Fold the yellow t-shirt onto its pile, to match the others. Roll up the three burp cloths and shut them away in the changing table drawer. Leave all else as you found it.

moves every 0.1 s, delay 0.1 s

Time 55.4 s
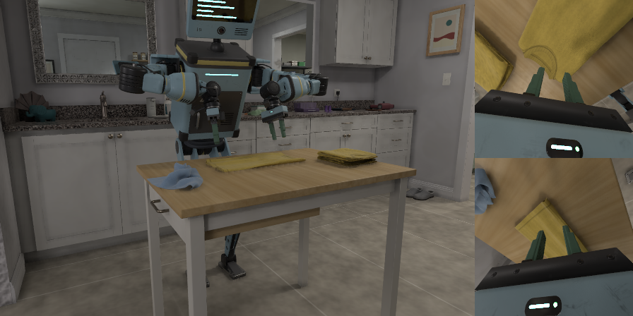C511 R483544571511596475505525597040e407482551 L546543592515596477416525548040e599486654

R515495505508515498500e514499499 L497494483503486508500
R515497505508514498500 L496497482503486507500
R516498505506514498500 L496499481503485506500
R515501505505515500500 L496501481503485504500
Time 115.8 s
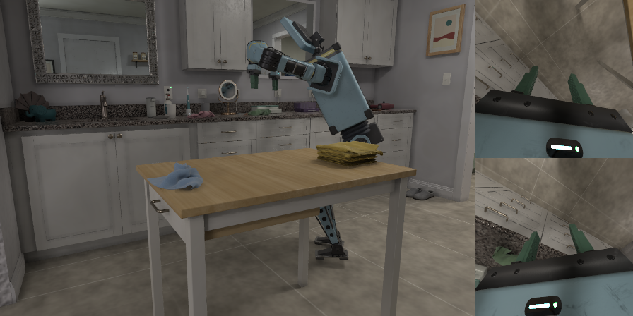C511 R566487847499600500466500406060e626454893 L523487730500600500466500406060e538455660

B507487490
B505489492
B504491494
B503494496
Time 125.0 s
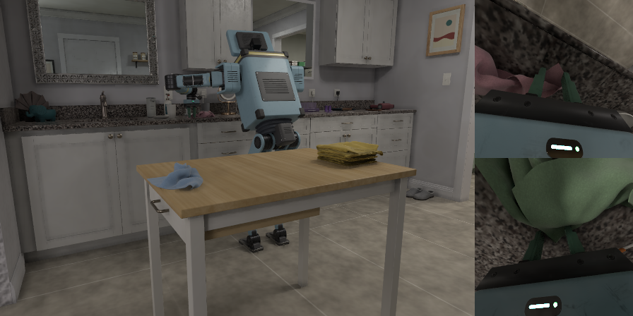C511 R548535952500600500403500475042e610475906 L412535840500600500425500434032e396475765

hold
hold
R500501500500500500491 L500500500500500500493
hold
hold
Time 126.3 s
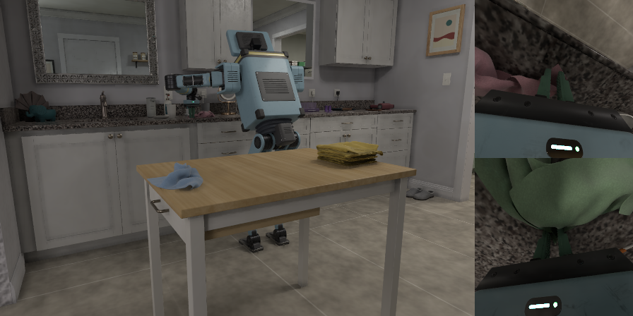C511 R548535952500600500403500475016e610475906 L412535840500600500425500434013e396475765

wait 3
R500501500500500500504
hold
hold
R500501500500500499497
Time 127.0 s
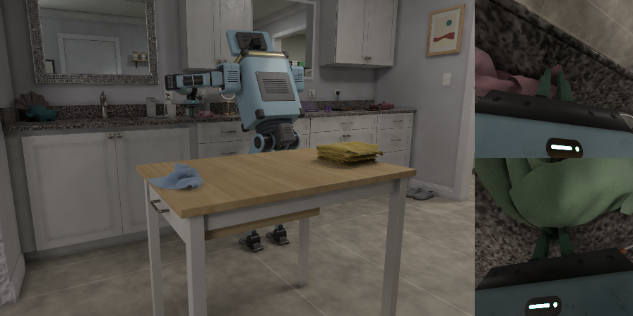C511 R548535952499600500403499475020e610475906 L412535840500600500425500434013e396475765

hold
hold
hold
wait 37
R500501501500500500492 L500501500500500500495
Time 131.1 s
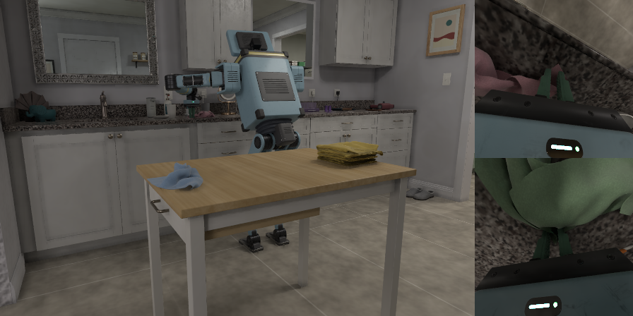C511 R548535952500600500403500475017e610475906 L412535840500600500425500434013e396475765

hold
hold
hold
L500501501500500500495
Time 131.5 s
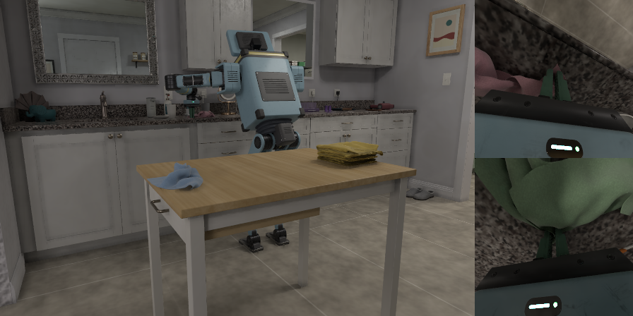C511 R548535952500600500403500475009e610475906 L412535840500600500425500434006e396475765

hold
R500502500
L500501500
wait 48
R500499500 L500497500
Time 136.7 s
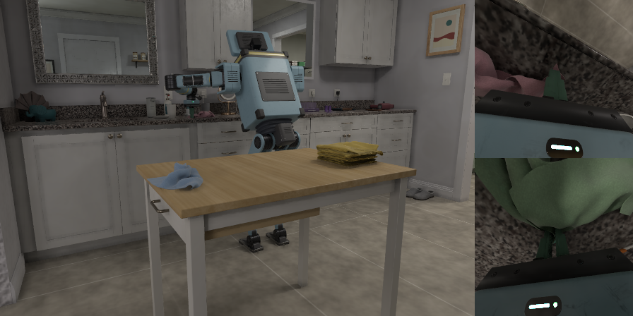C511 R548535952500600500403500475009e610475906 L412535840499600500425500434000e396475765

R500495499e502494500 L500494500500500500507
R500492499500500500495 L500491500e499494499
R501490499 L500490500500500500509
R501488498 L500489501
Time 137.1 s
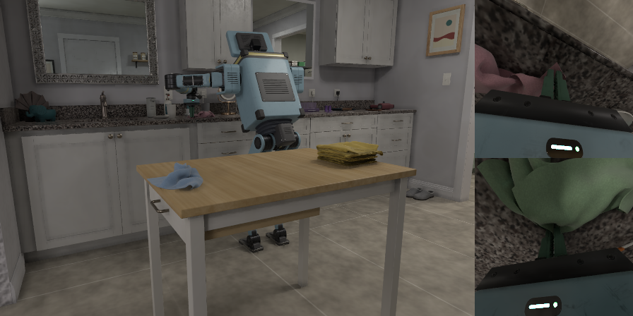C511 R548532952501600500403500475003e610473907 L412532840499600500425500434012e395473765

R500486497 L500491501500500499508
R500484495 L500491501
R501482494 L500489501500500500508
R502481494 L500489501
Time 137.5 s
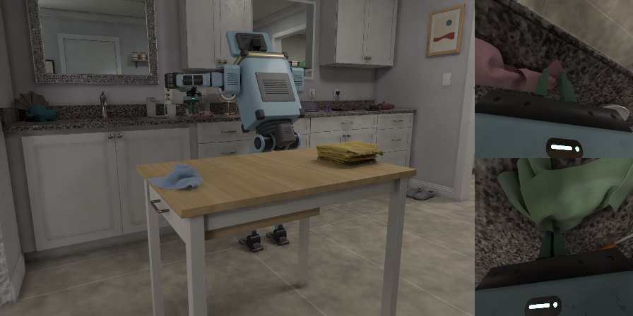C511 R548525950500600500403500475003e612470906 L412527841500600500425500434028e395472765

R501481494 L500490501500500500508
R500482494e504490498 L499491501
R500484494e504490498 L499492501500500500508
R501487495 L500493501
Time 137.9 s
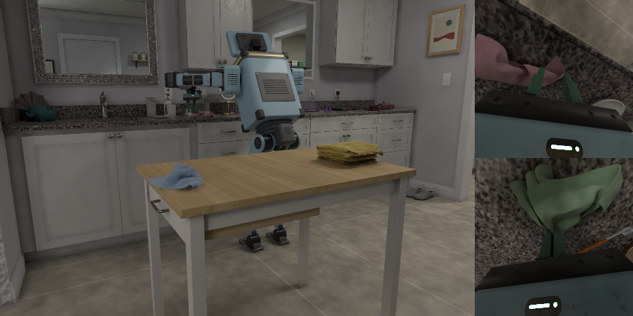C511 R548517947500600500403500475003e614466906 L412523841500600500425500434044e395471765

R501490496 L500495501
R500495498 L500497500
hold
R500500500
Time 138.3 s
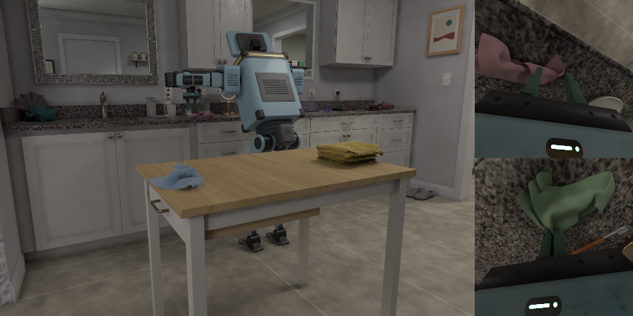C511 R549515946500600500403500475003e614465905 L412522841500600500425500434044e395471766

hold
L500501500500500500503
L499502500500502500500
L497504499500505500496
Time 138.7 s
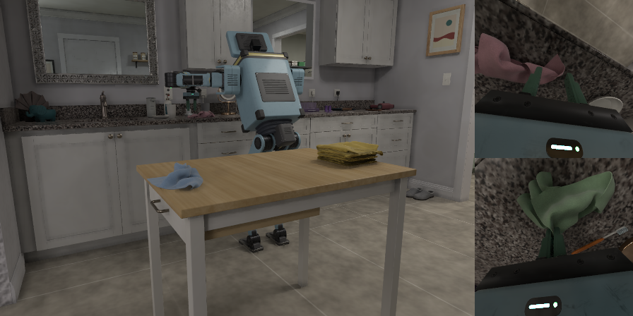C511 R549515946500600500403500475003e614465905 L412522841500600500424500435047e395471766

L495506497500508500500
L494507497500509500500
L494508497500509500500
L494510497500509500500
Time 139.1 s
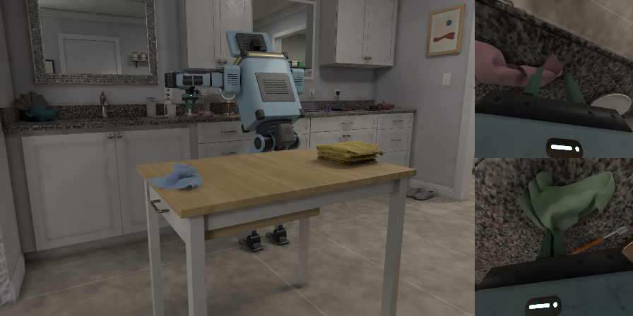C511 R549515946500600500403500475003e614465905 L409525840500600500417500445041e395472764

L495510498500508500500
L496509498500505500503
L497509499500503500500
L499509499
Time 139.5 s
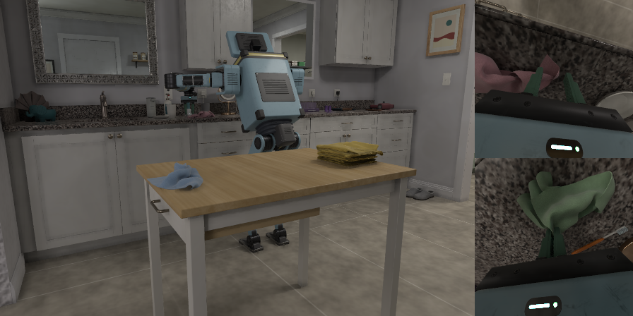C511 R549515946500600500403500475003e614465905 L408529839500600500412500452044e395473763

L500508500500500500495
L500508500
L500508500e500499501
L500508500
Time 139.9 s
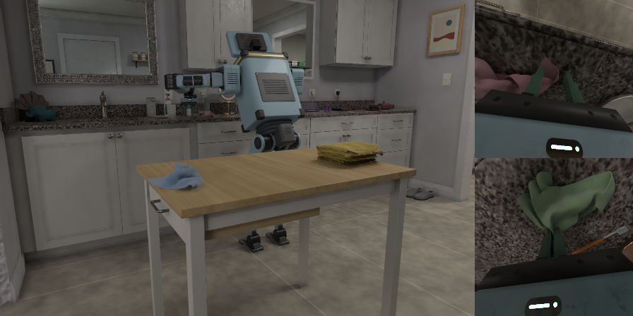C511 R549515946500600500403500475003e614465905 L408533839500600500412500452039e395474763

L500507500
L500506500
L500503500
hold
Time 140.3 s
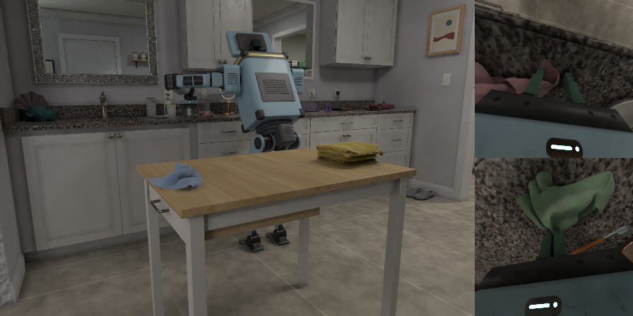C511 R549515946500600500403500475003e614465905 L408535839500600500412500452039e395474763

hold
L500500500500500501490
hold
L500500500500500500500
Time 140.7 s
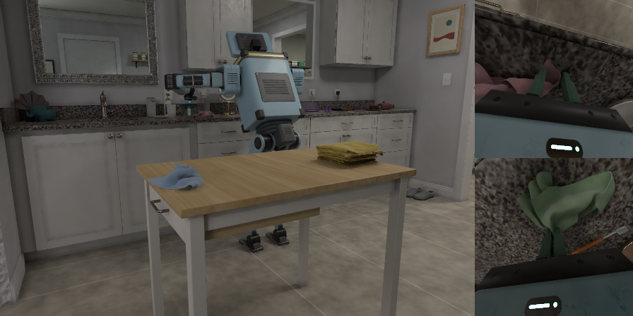C511 R549515946500600500403500475003e614465905 L408535839499600500412500452029e395474763

hold
hold
L500500500500500500490
hold
hold
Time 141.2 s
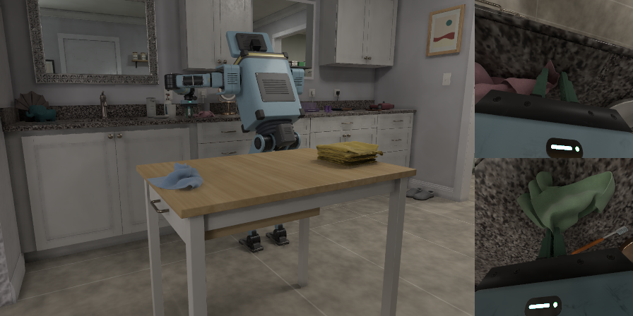C511 R549515946500600500403500475003e614465905 L408535839500600500412500452019e395474763

L500501500
L500501500500500500490
hold
hold
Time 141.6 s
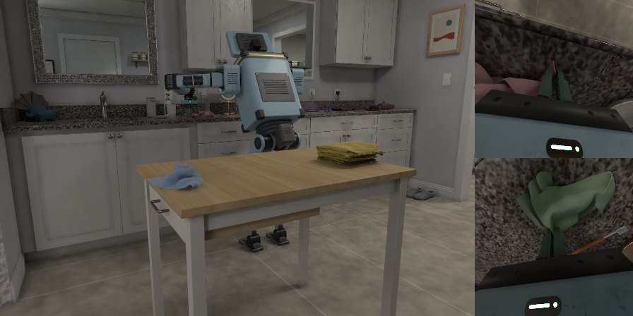C511 R549515946500600500403500475003e614465905 L408535839500600500412500452009e395474763

hold
L500500500500500500495
L500500500500500500495
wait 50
R499495498 L501496501
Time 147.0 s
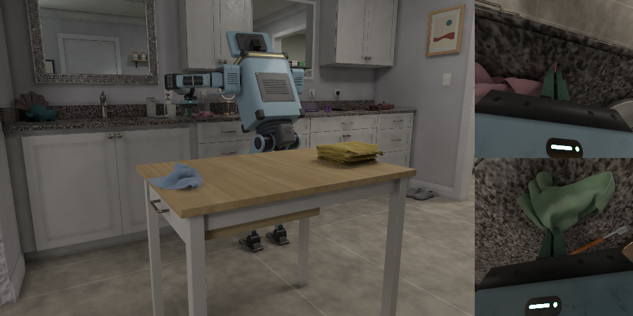C511 R549515946500600500403500475003e614465905 L408535839500600500412500452003e395474763

R499491496 L502491501
R499488494 L502487501
R500487493 L503485501
R499485493 L504484502
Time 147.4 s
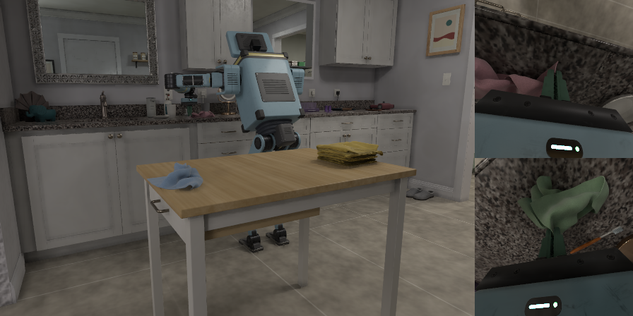C511 R548510944500600500403500475003e615464905 L409530839500600500412500452003e395473763

R499484492 L504482502
R498484491501499501500 L505480504
R498483490 L508479505501500500500
R498481490502498501500 L510476508502500501500
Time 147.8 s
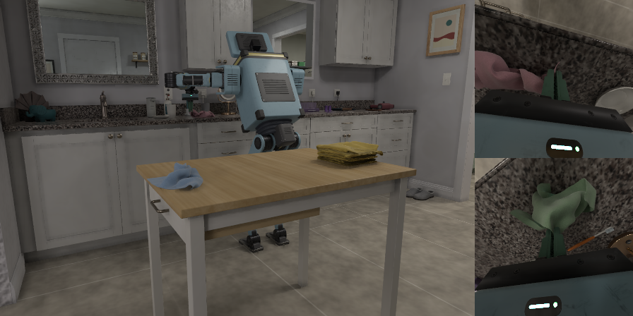C511 R548503940499600501403500474003e616461904 L411522841500600501412500452003e395471765

R497479489503497501500 L512473510503500502500
R496478489504496501500e504488497 L515470511504500502500e501487511
R496478489504496502500 L517469512504500502500
R496478488505496502500 L517469513505500502500
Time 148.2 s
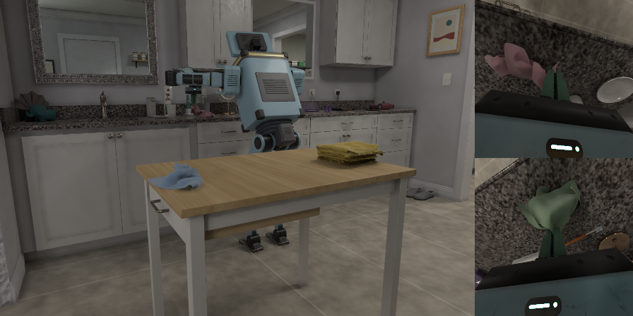C511 R546493935497600507405499469003e618457903 L417509846496600507412500452003e396466770

R497479488505495502500 L517470513505500503500
R496478489505495503500 L516469512505500503500
R496477489505495503500 L516469511505500503500
R497478489505495502500 L514471509505500502500
